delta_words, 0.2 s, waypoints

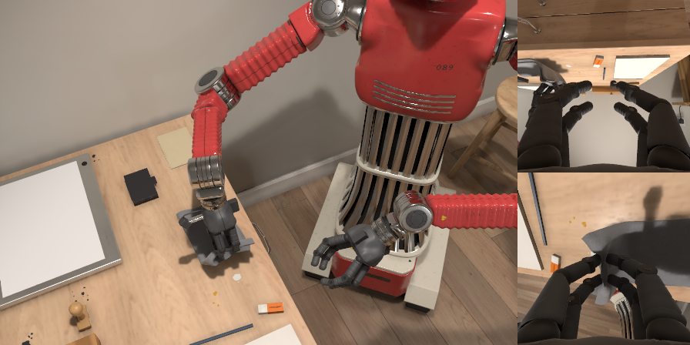R -129 1097 688, 11 97 -23, -41 26 88, 1, tips 18 -7 146, 18 10 146, -18 11 146, -18 -6 148. L 103 1043 584, -77 57 -27, 33 -1 -94, 34, tips 19 25 146, 18 -25 147, -18 -25 147, -18 25 147. Camera 1793, -3 76 65, 100 4 0

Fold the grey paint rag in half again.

R right 0 close 1t500527483i500462474m500459472r500540470 L right 0 close 1t500501500i500500500m500500500r500500500
